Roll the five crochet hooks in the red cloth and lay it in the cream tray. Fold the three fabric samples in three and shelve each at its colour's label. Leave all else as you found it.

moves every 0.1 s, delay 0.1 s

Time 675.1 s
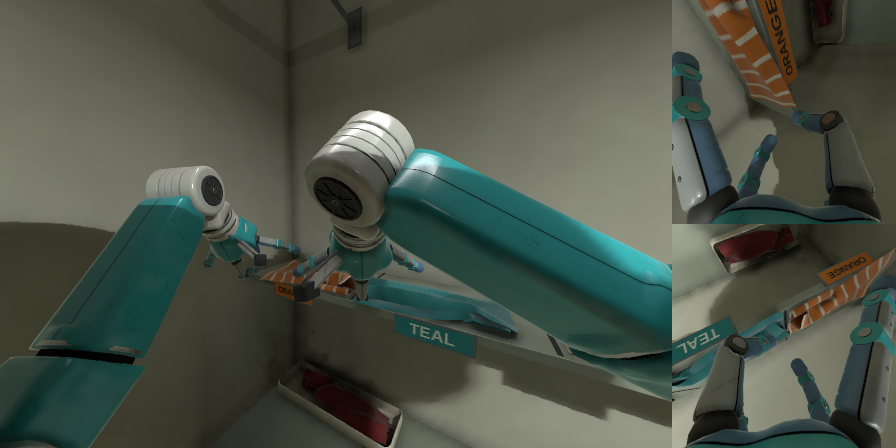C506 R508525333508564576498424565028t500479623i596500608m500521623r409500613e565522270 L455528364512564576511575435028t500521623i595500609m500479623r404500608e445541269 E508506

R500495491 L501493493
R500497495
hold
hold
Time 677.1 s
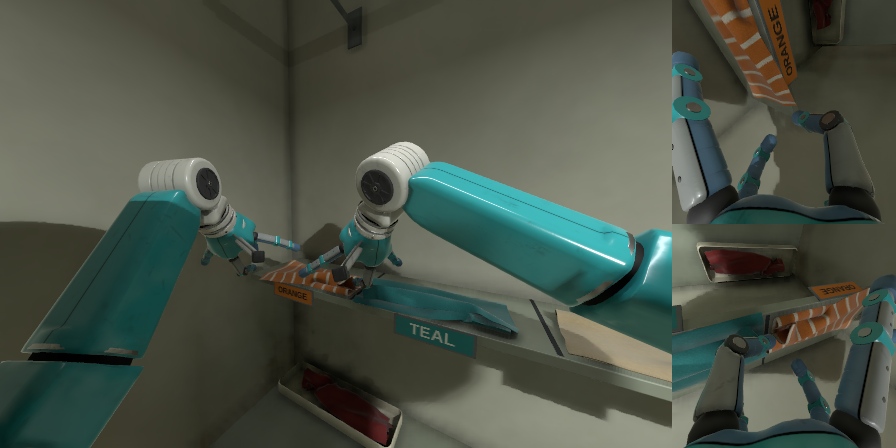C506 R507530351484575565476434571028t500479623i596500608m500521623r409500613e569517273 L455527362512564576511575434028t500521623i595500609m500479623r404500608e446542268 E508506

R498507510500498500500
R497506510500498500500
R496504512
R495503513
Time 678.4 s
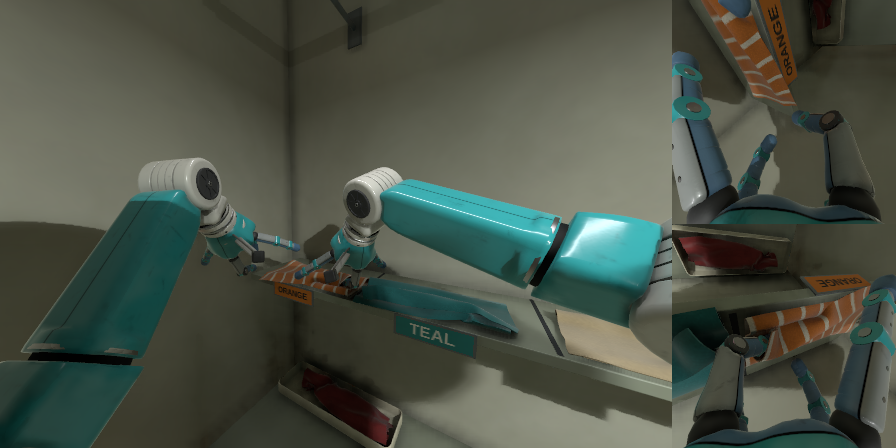C506 R503535363482574564475433570028t500479623i596500608m500521623r409500613e560511276 L455527362512564576511575435028t500521623i595500609m500479623r404500608e446542268 E508506

R497493501
R497492501
R497491501
R497491499
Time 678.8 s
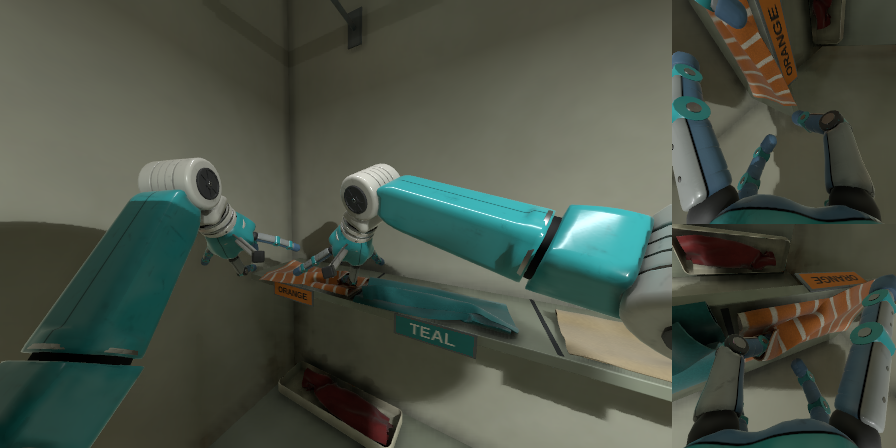C506 R502533364482574564475433570028t500479623i596500608m500521623r409500613e559509277 L455527362512564576511575434028t500521623i595500609m500479623r404500608e446542268 E508506

R498491498
R498491497
R499493497
R499495497
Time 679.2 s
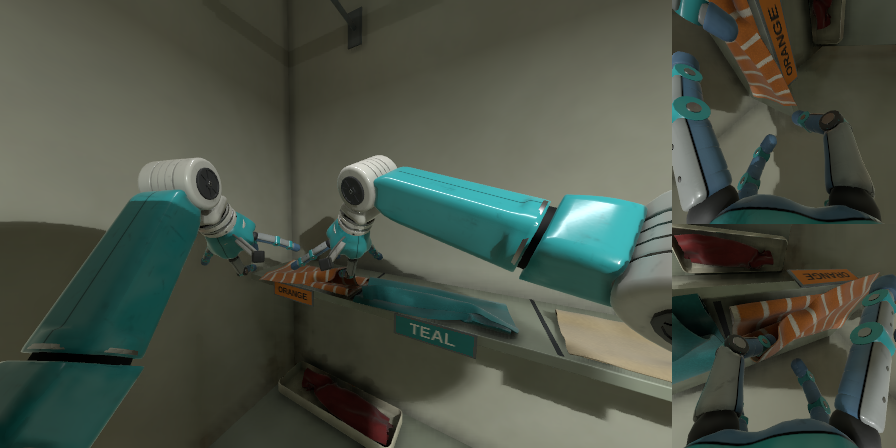C506 R501530364482574564475433570028t500479623i596500608m500521623r409500613e558507277 L455527362512564576511575435028t500521623i595500609m500479623r404500608e446542268 E508506

R499496497
hold
R500498499
hold
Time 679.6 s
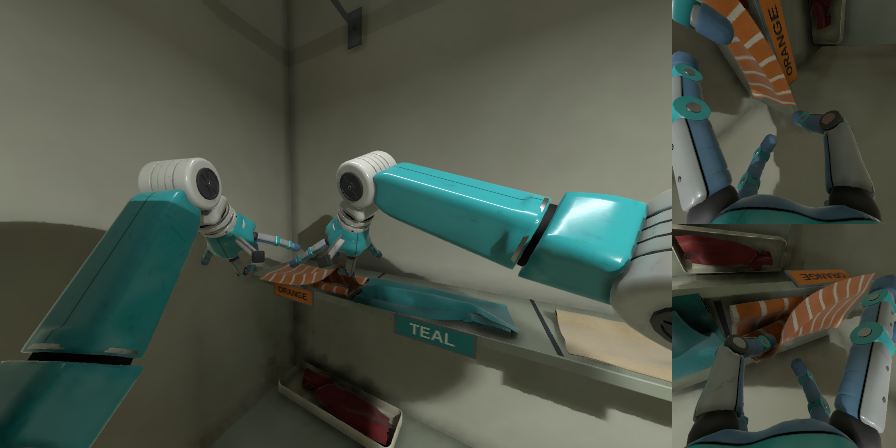C506 R501529363482574564475433570028t500479623i596500608m500521623r409500613e558507277 L455527362512564576511575434028t500521623i595500609m500479623r404500608e446542268 E508506

hold
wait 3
R500501498
R501504497
R503506494
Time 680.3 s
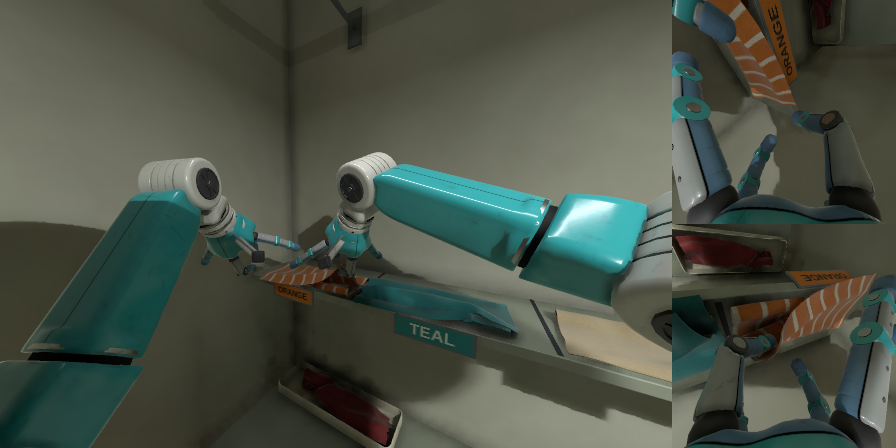C506 R501530363482574564475433570028t500479623i596500608m500521623r409500613e558507277 L455527362512564576511575435028t500521623i595500609m500479623r404500608e446542268 E508506

R505505492e511506498
R508504490e513508497
R509501489
R509499489
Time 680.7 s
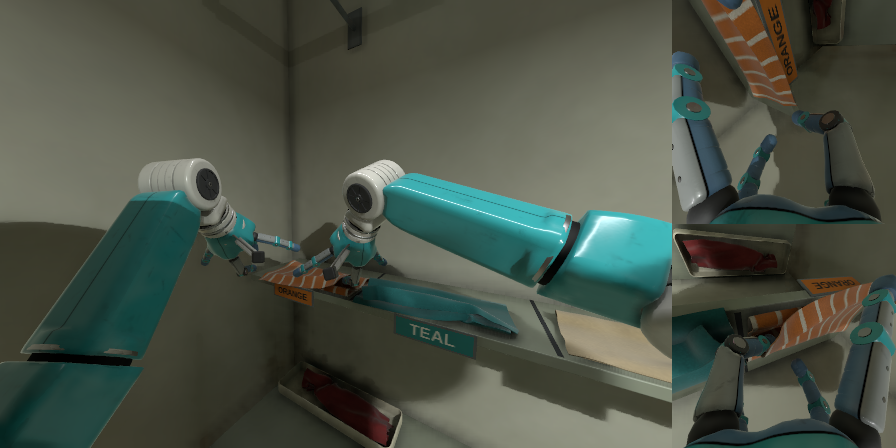C506 R503533360482574564475433570028t500479623i596500608m500521623r409500613e562511276 L455527362512564576511575435028t500521623i595500609m500479623r404500608e446542268 E508506

R508497489
R508497488
R507496488500501500500
R507496488500502500500
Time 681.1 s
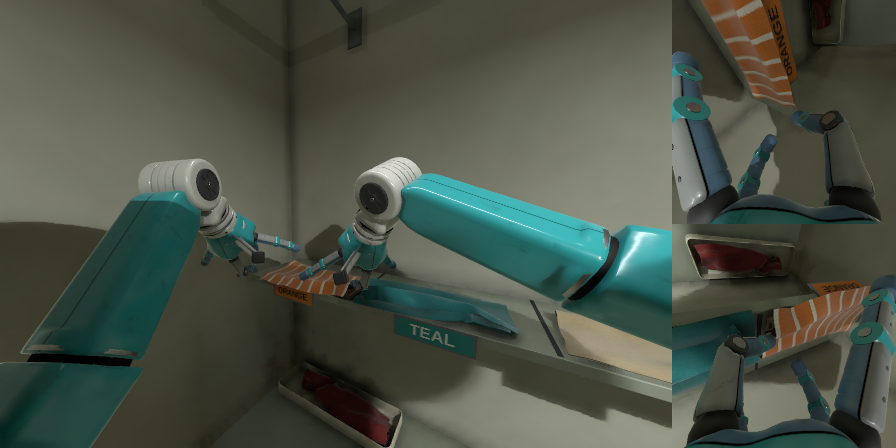C506 R507533355482574564475433570028t500479623i596500608m500521623r409500613e567515274 L455527362512564576511575434028t500521623i595500609m500479623r404500608e446542268 E508506

R507495489500503500500
R506492490499503500500
R505489492499504500500
R503487494499504499500
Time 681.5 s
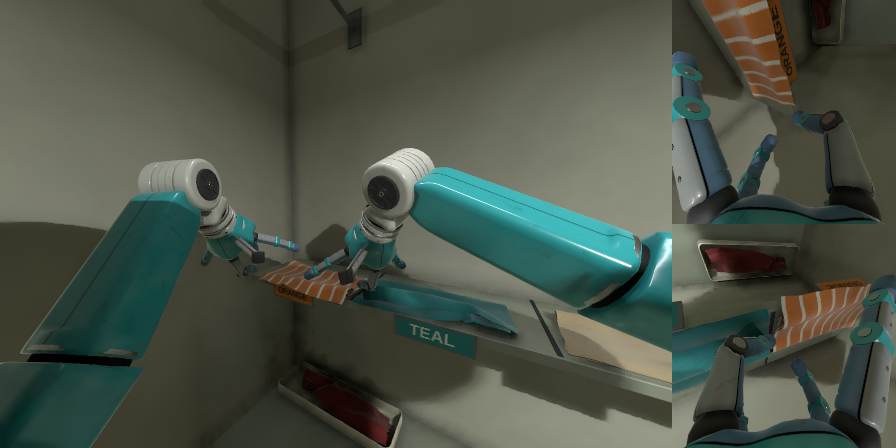C506 R510531351484575565478434572028t500479623i596500608m500521623r409500613e570517273 L455527362512564576511575434028t500521623i595500609m500479623r404500608e446542268 E508506

R502486495498503499500
R501487496498503500500
R501490498
hold
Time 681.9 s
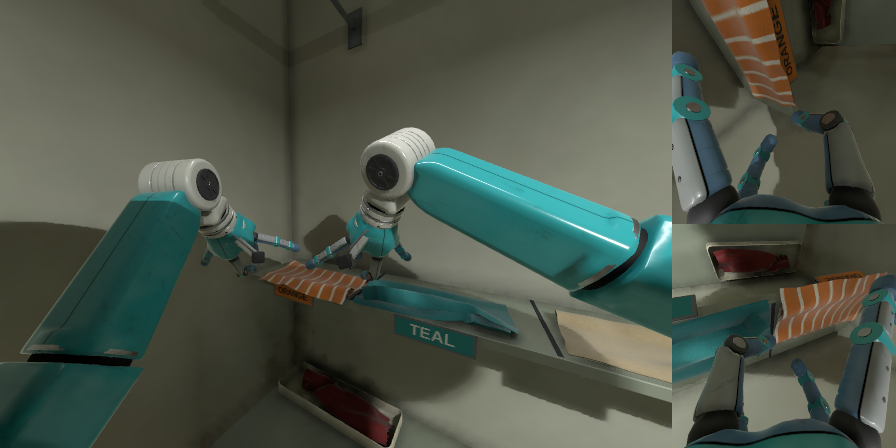C506 R511526349488576564481435574028t500479623i596500608m500521623r409500613e569515274 L455527362512564576511575435028t500521623i595500609m500479623r404500608e446542268 E508506

hold
hold
R502498496 L503497501500502500500
R505497494 L508495503499504501500
R507496491501501500500 L513494506499506502500
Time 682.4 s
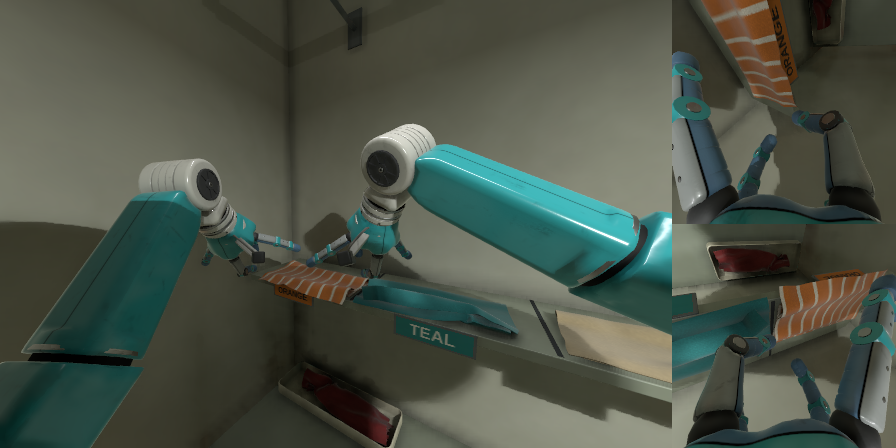C506 R511525349488576563481436574028t500479623i596500608m500521623r409500613e570514275 L456527362513565575510575434028t500521623i595500609m500479623r404500608e446541269 E508506

R509496488502501500500 L517495508499507503500
R510497487503500500500 L519494508499508503500
R510497487503499500500 L519494508499508503500t500501500m500499500
R511496486502499500500 L519495509499508503500
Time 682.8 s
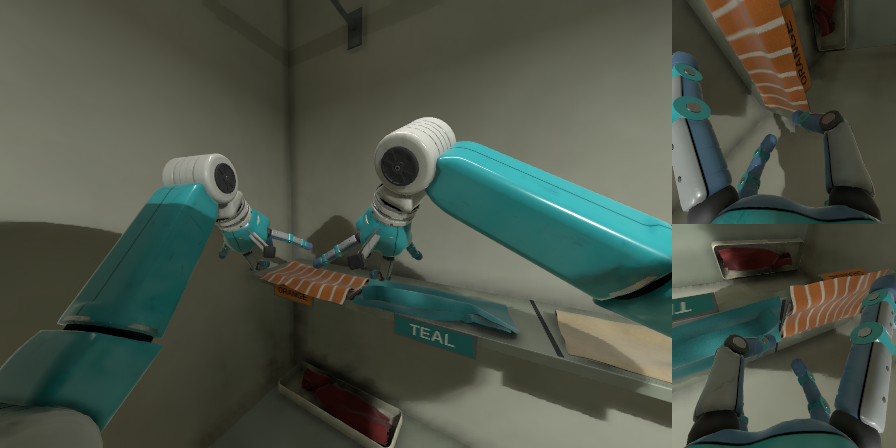C506 R515525345488575566482434572028t500479623i596500608m500521623r409500613e574517273 L463525365518567572500574432028t500521623i595500609m500479623r404500608e446538273 E508506

R511496485502500500500 L519496509499508503500
R511496485503500500500 L518497510499509503500
R511497484503499501500 L518497510499509502500m500499500
R512498483502499501500 L518497509499508502500
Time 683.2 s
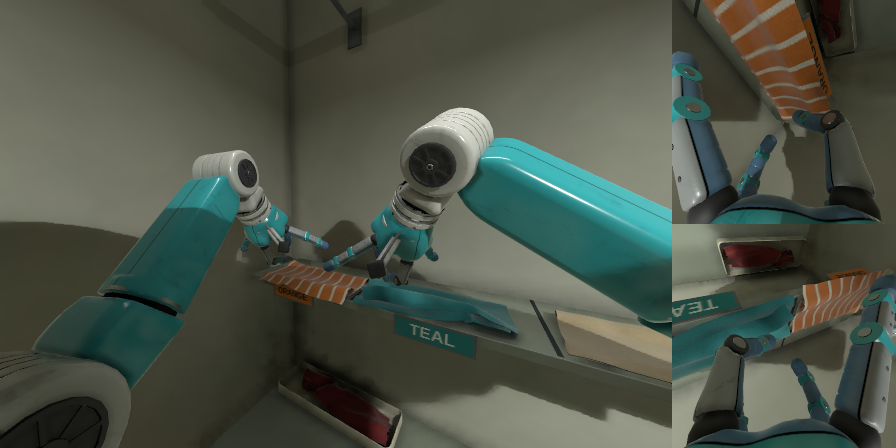C506 R520524339488572568481431570028t500479623i596500608m500521623r409500613e580521269 L471525370523569569488572432030t500522623i595500609m500479623r404500608e447533278 E508506

R512498483502499501500 L519497508499509503500t500501500
R511498484503499501500 L519498507499509503500
R510498484503499501500 L518499507499509503500m500499500
R510499484503499501500 L518500507498509503500
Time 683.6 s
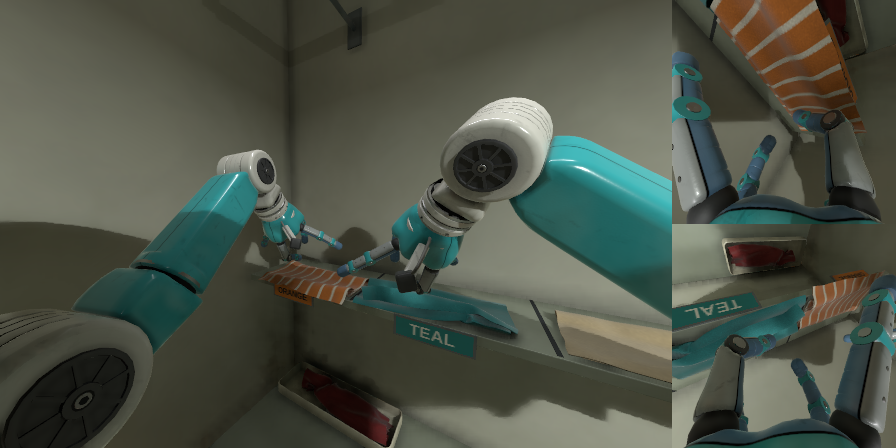C506 R525524332485569571481428567028t500479623i596500608m500521623r409500613e586525265 L480524374529571564476570433031t500522623i595500609m500478623r404500608e448527282 E508506

R510500484502499501500e516506490 L518501507498509503500t500501500m500499500
R510499483503498501500 L519503506498509503500
R511499482503498501500 L518504506498509503500
R512499481503498501500 L516505505499508502500
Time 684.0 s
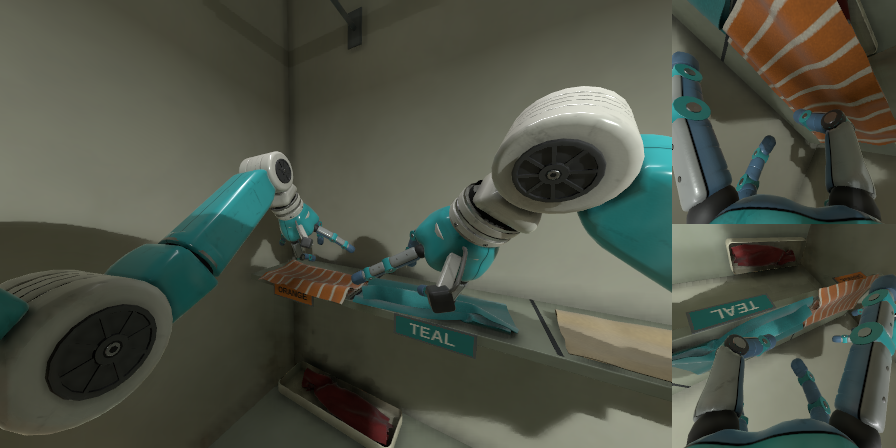C506 R529524325483566573481425563028t500479623i596500608m500521623r409500613e593528260 L488526377534575557464567435033t500523623i595500609m500477623r404500608e450521287 E508506

R512498481504498501500 L512508504499506502500
R511497481505498501500 L508510504
R510498481505498501500 L505511503500501500500
R508498484504498501500 L502510501
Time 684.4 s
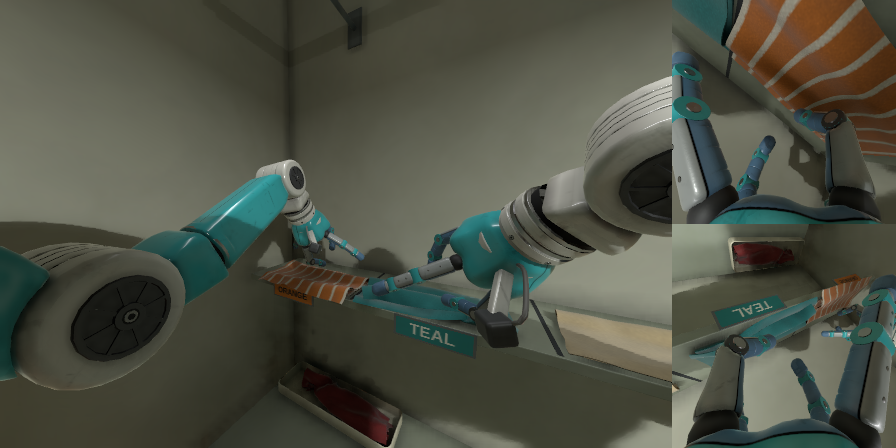C506 R535524318479561577481421558028t500479623i596500608m500521623r409500613e600532253 L493530380537577553456564437033t500524623i595500609m500477623r404500608e451517289 E508506

R506498489503499501500 L500509499
R503498494 L500504499
hold
hold
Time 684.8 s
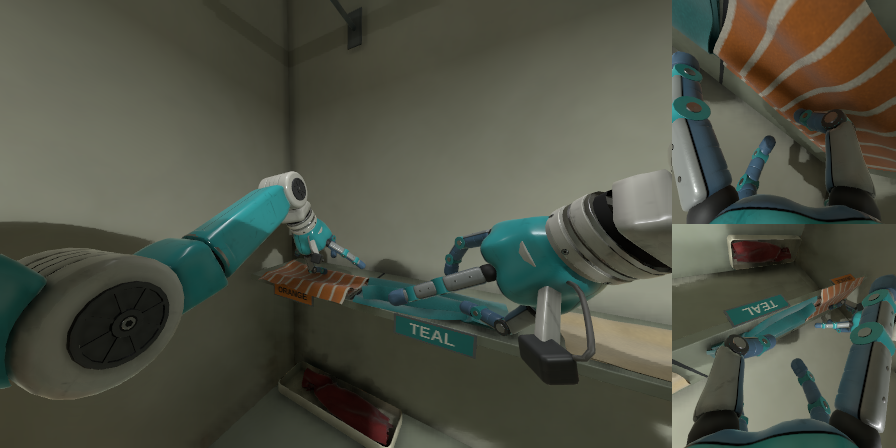C506 R537523313477557579481418554028t500479623i596500608m500521623r409500613e604534247 L494534380537577553456564437033t500524623i595500609m500477623r404500608e451518288 E508506

hold
L500501499
L501504500
L502503502
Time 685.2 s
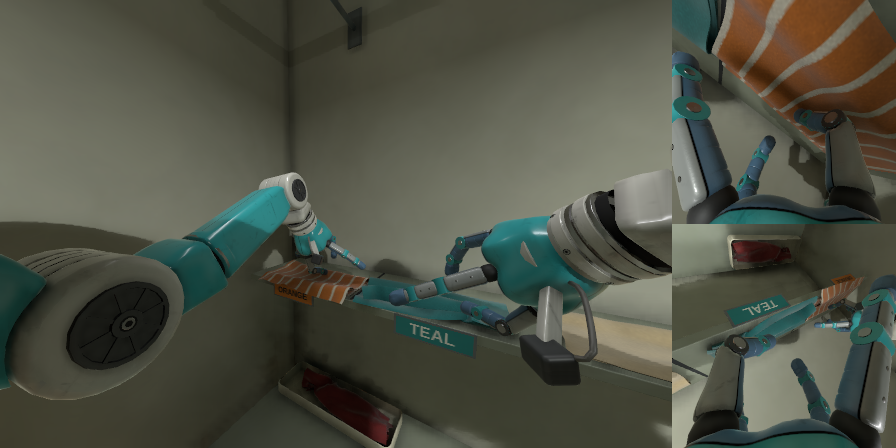C506 R537523313477557579481418554028t500479623i596500608m500521623r409500613e604534247 L494535381537577553456564437033t500524623i595500609m500477623r404500608e451518288 E508506

L503500504
L503498505
L503498504
L503498504
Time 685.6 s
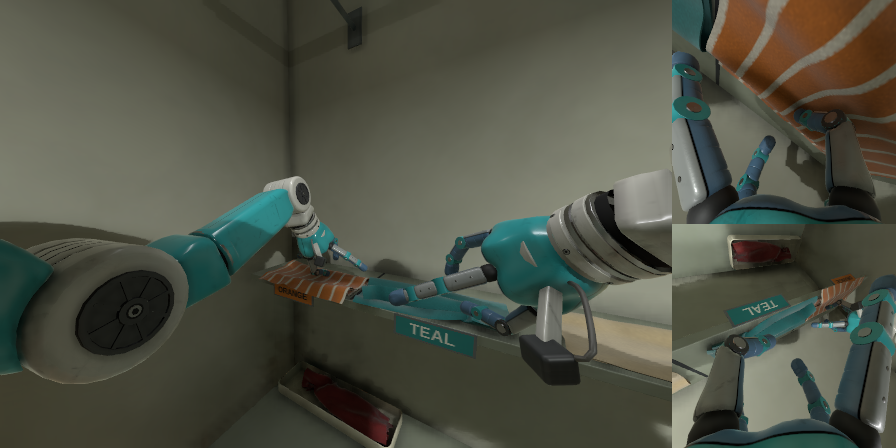C506 R537523313477557579481418554028t500479623i596500608m500521623r409500613e604534247 L496536383537577552456564437033t500524623i595500609m500477623r404500608e452516289 E508506

R500498499 L503498504
L503497504
L502498503
L501498501
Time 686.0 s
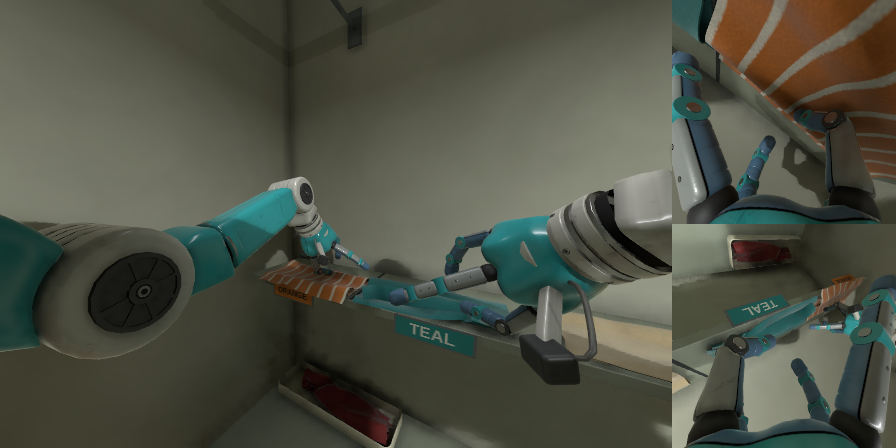C506 R537523313477557579481418554028t500479623i596500608m500521623r409500613e604534247 L497536385537577553456564437033t500524623i595500609m500477623r404500608e452513291 E508506

hold
hold
hold
L500496500
L499494499499500501500
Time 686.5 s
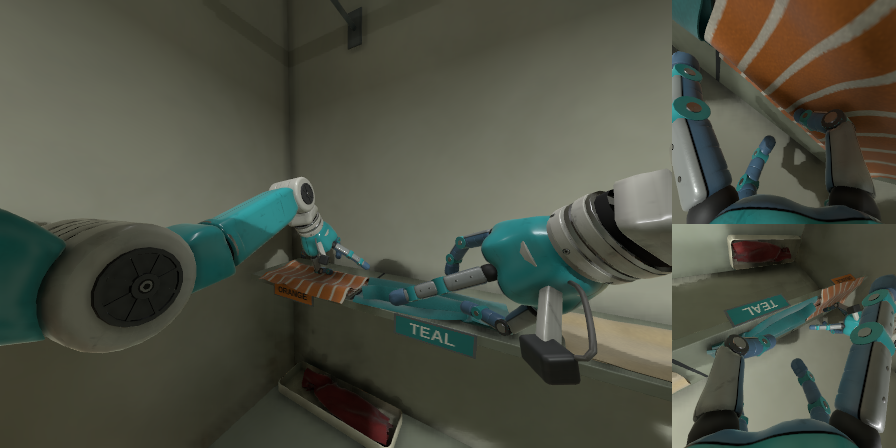C506 R537523313477557579481418554028t500479623i596500608m500521623r409500613e604534247 L497536385537577553456564437033t500524623i595500609m500477623r404500608e453512291 E508506

L499491498498500502500
L498491496497500502500
L497493494497500502500
L495495493496500503500
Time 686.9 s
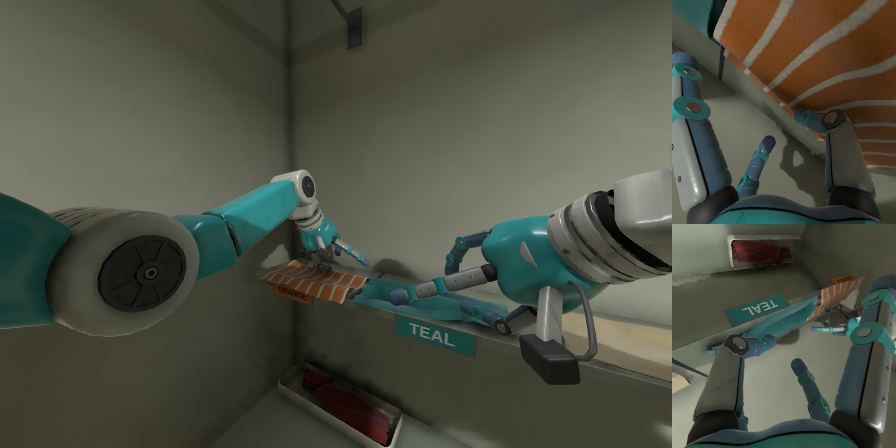C506 R537523313477557579481418554028t500479623i596500608m500521623r409500613e604534247 L497534384535579550455561435033t500524623i595500609m500477623r404500608e453510292 E508506

L495498492
L495499492498500502500
L496502492498500501500
L497503494
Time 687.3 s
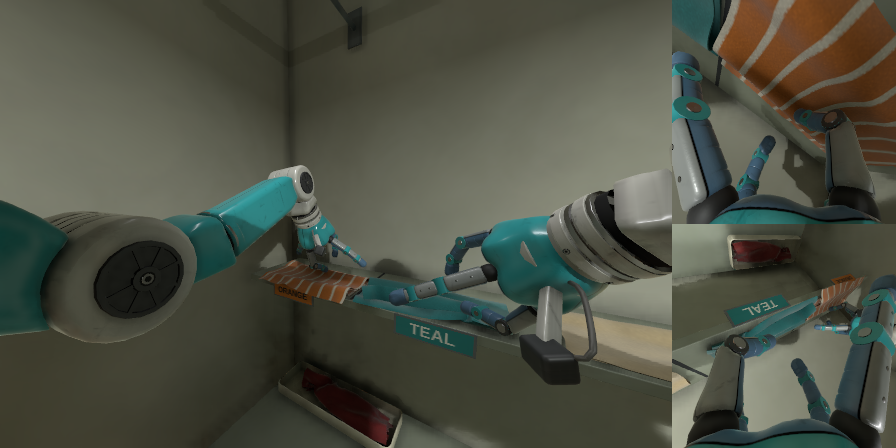C506 R537523313477557579481418554028t500479623i596500608m500521623r409500613e604534247 L495534381532582547453557433033t500524623i595500609m500477623r404500608e452511292 E508506

L498506496499500500500
L499507498
L500505499
L500503498
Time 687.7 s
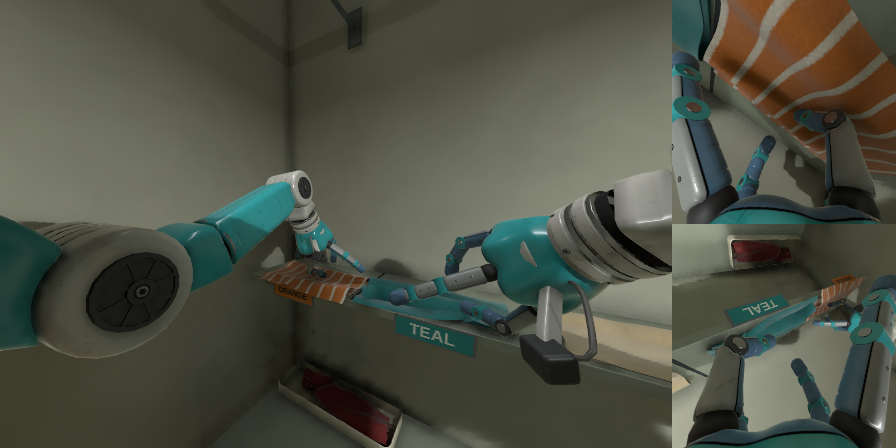C506 R537523313477557579481418554028t500479623i596500608m500521623r409500613e604534247 L494537380532583545453556432033t500524623i595500609m500477623r404500608e452513291 E508506

hold
hold
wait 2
L501498502t500501500
L503498505
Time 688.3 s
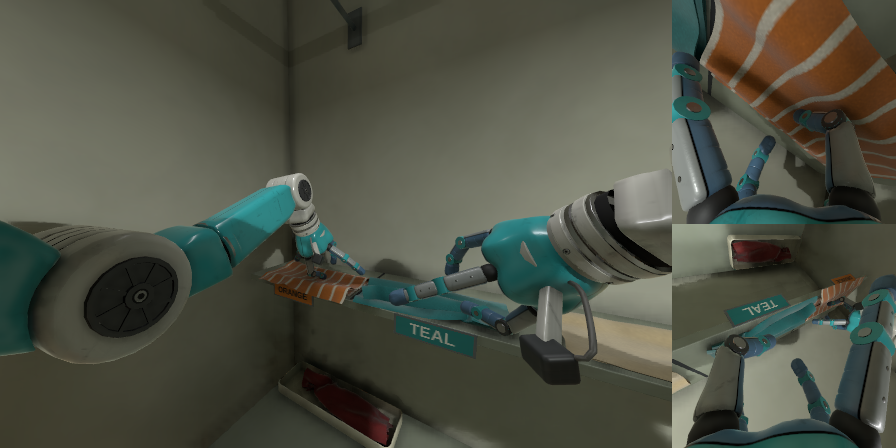C506 R537523313477557579481418554028t500479623i596500608m500521623r409500613e604534247 L494538380532583546453556432033t500523623i595500609m500477623r404500608e452514290 E508506

L504498506
L505498506
L504498506
L504498506
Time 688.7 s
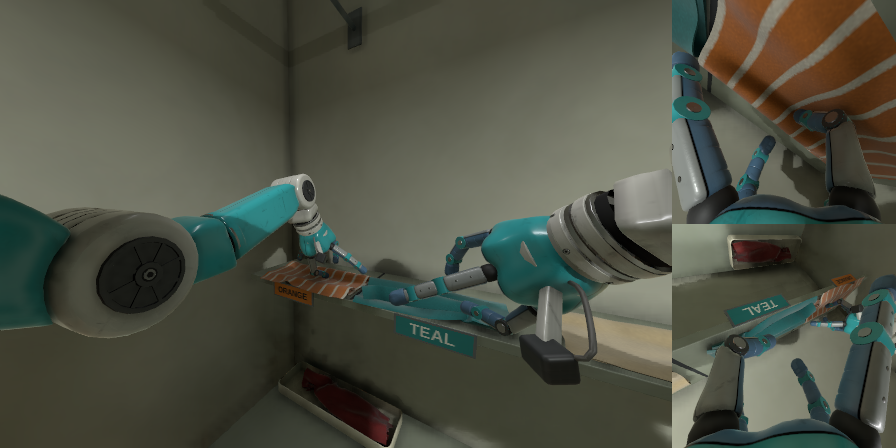C506 R537523313477557579481418554028t500479623i596500608m500521623r409500613e604534247 L496538383532583545453556432033t500523623i595500609m500477623r404500608e453509292 E508506

L504498505
L504498504t500501501
L502498502
hold
